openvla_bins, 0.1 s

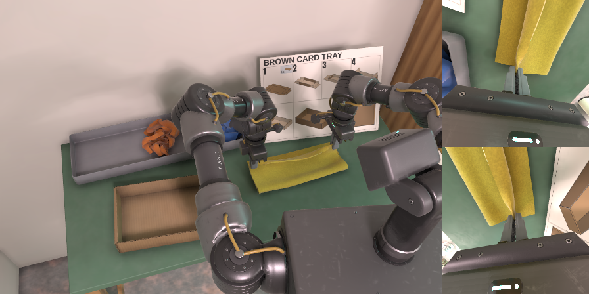R 384 -9 1446, 3 63 77, -26 -74 62, 4. L 107 55 1405, 3 63 77, 26 74 -62, 4. Base. Camera 1203, -2 -61 -79

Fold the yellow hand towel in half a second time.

127 128 130 128 128 128 0 128 128 130 128 128 128 0 128 128 128
